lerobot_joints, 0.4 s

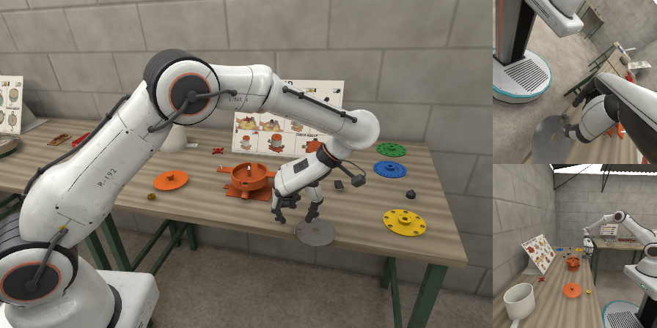R joints 56 46 75 -15 111 164, 417 -411 53, 10 1 -99, -11 99 0, 31, tips 21 29 177, 21 100 178, 9 62 105, -14 57 94, -30 55 85. Torso joints 524. Base. Camera -239 -410 627, 84 15 -52, 13 -99 -7
{"j1.pos": 56.1, "j2.pos": 46.0, "j3.pos": 74.6, "j4.pos": -15.4, "j5.pos": 111.1, "j6.pos": 163.9, "grip.pos": 23, "thumb_x.pos": 21.0, "thumb_y.pos": 28.7, "thumb_z.pos": 176.8, "index_x.pos": 21.4, "index_y.pos": 99.6, "index_z.pos": 178.4, "middle_x.pos": 8.9, "middle_y.pos": 61.8, "middle_z.pos": 105.4, "ring_x.pos": -14.0, "ring_y.pos": 56.9, "ring_z.pos": 93.9, "little_x.pos": -30.1, "little_y.pos": 55.5, "little_z.pos": 84.8, "t1.pos": 523.5, "forward.pos": 0.0, "left.pos": 0.0, "turn_left.pos": 0.0}

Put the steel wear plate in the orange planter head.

{"j1.pos": 56.1, "j2.pos": 46.4, "j3.pos": 74.8, "j4.pos": -15.1, "j5.pos": 110.4, "j6.pos": 164.1, "grip.pos": 5, "thumb_x.pos": 21.1, "thumb_y.pos": 46.5, "thumb_z.pos": 176.8, "index_x.pos": 22.0, "index_y.pos": 85.4, "index_z.pos": 178.5, "middle_x.pos": 8.7, "middle_y.pos": 61.7, "middle_z.pos": 106.0, "ring_x.pos": -14.1, "ring_y.pos": 56.9, "ring_z.pos": 94.0, "little_x.pos": -30.1, "little_y.pos": 55.7, "little_z.pos": 84.3, "t1.pos": 523.5, "forward.pos": 0.0, "left.pos": 0.0, "turn_left.pos": 0.0}
